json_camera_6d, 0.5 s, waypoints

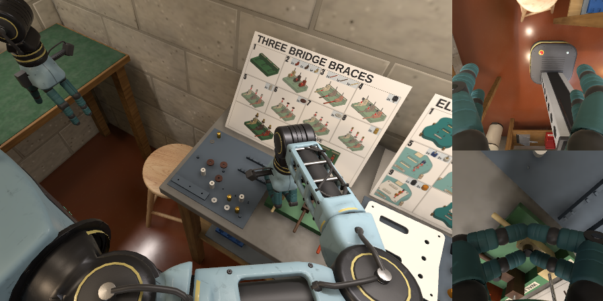R 132 112 743, -2 60 80, -19 -79 58, 0, tips 19 -6 107, 19 6 107, -19 10 109, -19 -10 109. L -404 -112 695, -2 59 81, 86 43 -29, 112, tips 19 66 131, 19 -66 131, -19 -66 131, -19 66 131. Base. Camera 1553, 2 -59 -81
{"right": {"position": [0.132, 0.112, 0.743], "rotation": [-0.981, 0.145, -0.130, -0.194, -0.790, 0.582], "gripper": 0.000, "thumb": [0.019, -0.006, 0.107], "index": [0.019, 0.006, 0.107], "middle": [-0.019, 0.010, 0.109], "ring": [-0.019, -0.010, 0.109]}, "left": {"position": [-0.404, -0.112, 0.695], "rotation": [0.517, -0.684, 0.515, 0.856, 0.430, -0.288], "gripper": 0.112, "thumb": [0.019, 0.066, 0.131], "index": [0.019, -0.066, 0.131], "middle": [-0.019, -0.066, 0.131], "ring": [-0.019, 0.066, 0.131]}, "base": [0.000, 0.000, 0.000]}

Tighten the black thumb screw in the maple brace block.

{"right": {"position": [0.141, 0.122, 0.737], "rotation": [-0.557, 0.664, -0.499, -0.830, -0.462, 0.313], "gripper": 0.009, "thumb": [0.019, -0.013, 0.110], "index": [0.019, 0.012, 0.109], "middle": [-0.019, 0.013, 0.110], "ring": [-0.019, -0.013, 0.109]}, "left": {"position": [-0.404, -0.112, 0.695], "rotation": [0.517, -0.684, 0.514, 0.856, 0.430, -0.288], "gripper": 0.112, "thumb": [0.019, 0.066, 0.131], "index": [0.019, -0.066, 0.131], "middle": [-0.019, -0.066, 0.131], "ring": [-0.019, 0.066, 0.131]}, "base": [0.000, 0.000, 0.000]}
